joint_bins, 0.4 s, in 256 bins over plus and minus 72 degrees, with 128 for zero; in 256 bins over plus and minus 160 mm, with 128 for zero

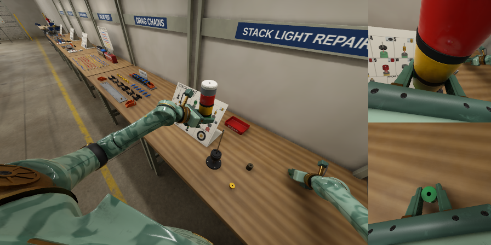R joints 40 35 -51 49 59 -27 13, 610 -391 24, 68 4 -73, 6 -100 0, 27. L joints 33 36 -35 116 56 -60 28, 530 108 311, 71 -57 -42, -62 -78 1, 55. Torso joints 505. Base. Camera 99 33 668, 67 29 -68, 40 -92 0

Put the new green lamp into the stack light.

127 132 130 136 125 123 135 0 128 128 128 128 128 128 128 106 128 128 128 128
